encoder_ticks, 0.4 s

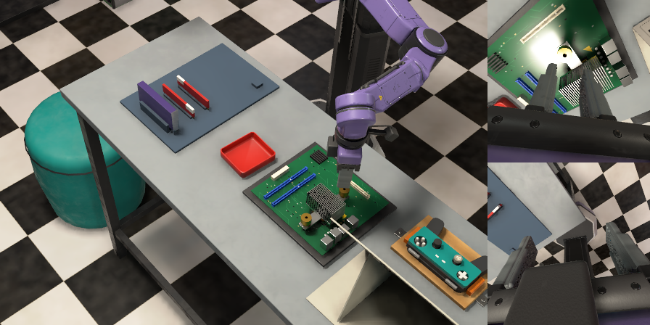R joints 146 -5 31 66 17 -99 61, 543 -41 333, 0 0 -100, 0 -100 0, 94. L joints 128 116 71 82 -62 -129 -7, 256 722 126, 1 1 -100, 34 94 1, 32. Torso joints 770. Base. Camera 733 1596 1325, -17 -62 -76, -96 27 0
3707,1992,2403,2798,2240,923,2742,94,3500,3367,2860,2985,1345,581,1971,32,770,0,0,2048

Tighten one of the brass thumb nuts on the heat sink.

3709,1993,2403,2801,2239,926,2741,94,3491,3402,2829,3006,1305,642,2007,32,770,0,0,2048
